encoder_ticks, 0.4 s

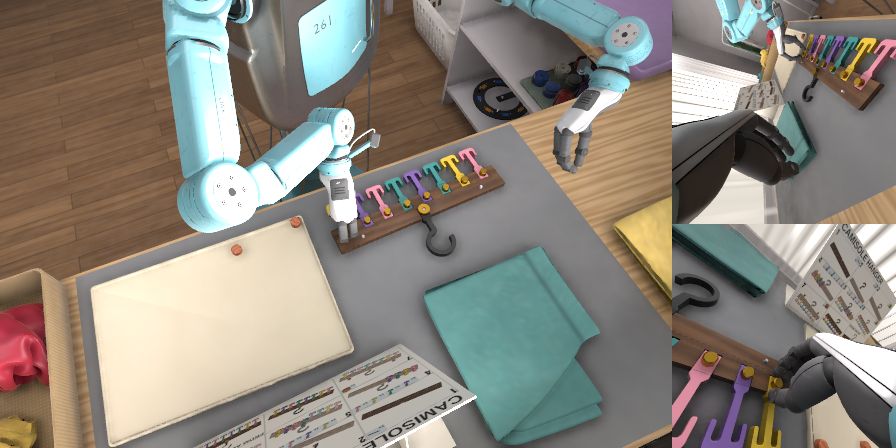R joints 68 44 -111 130 24 -105 143, 336 -230 29, 0 0 -100, 69 -72 0, 19, tips 15 30 124, 25 63 125, 6 65 125. L joints 65 16 -39 50 87 -73 -106, 634 96 147, 44 -26 -86, 34 93 -10, 10, tips 15 -34 124, 21 -59 125, 4 -59 125. Torso joints 319. Base. Camera 651 -587 880, -34 35 -87, 77 63 -5
2816,2547,783,3531,2317,853,3672,19,15,30,124,25,63,125,6,65,125,2787,2225,1604,2616,3035,1218,838,10,15,-34,124,21,-59,125,4,-59,125,319,0,0,2048

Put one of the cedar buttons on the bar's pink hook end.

2819,2548,787,3535,2321,849,3670,20,15,29,124,24,64,126,6,65,125,2787,2225,1604,2616,3035,1218,838,10,15,-34,124,21,-59,125,4,-59,125,319,0,0,2048
